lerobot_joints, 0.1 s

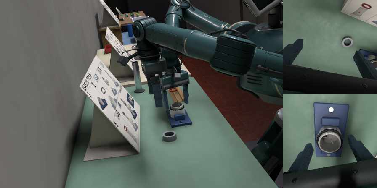R joints -48 141 50 125 -68 64 -32, 355 -156 67, 0 1 -100, 97 22 0, 76. L joints 116 26 -95 87 -67 98 -118, 464 91 205, 0 0 -100, 0 -100 0, 110. Torso joints 304. Base. Camera 580 1056 569, -7 -94 -34, -98 13 -15
{"right_j1.pos": -48.3, "right_j2.pos": 141.3, "right_j3.pos": 50.5, "right_j4.pos": 125.5, "right_j5.pos": -68.1, "right_j6.pos": 64.3, "right_j7.pos": -32.4, "right_grip.pos": 69, "left_j1.pos": 116.2, "left_j2.pos": 25.6, "left_j3.pos": -94.7, "left_j4.pos": 87.3, "left_j5.pos": -66.7, "left_j6.pos": 97.7, "left_j7.pos": -117.7, "left_grip.pos": 100, "t1.pos": 304.1, "forward.pos": 0.0, "left.pos": 0.0, "turn_left.pos": 0.0}

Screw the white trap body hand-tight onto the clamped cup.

{"right_j1.pos": -43.8, "right_j2.pos": 136.2, "right_j3.pos": 50.5, "right_j4.pos": 125.7, "right_j5.pos": -65.0, "right_j6.pos": 69.2, "right_j7.pos": -37.6, "right_grip.pos": 69, "left_j1.pos": 116.2, "left_j2.pos": 25.5, "left_j3.pos": -94.7, "left_j4.pos": 87.2, "left_j5.pos": -66.7, "left_j6.pos": 97.8, "left_j7.pos": -117.7, "left_grip.pos": 100, "t1.pos": 304.1, "forward.pos": 0.0, "left.pos": 0.0, "turn_left.pos": 0.0}
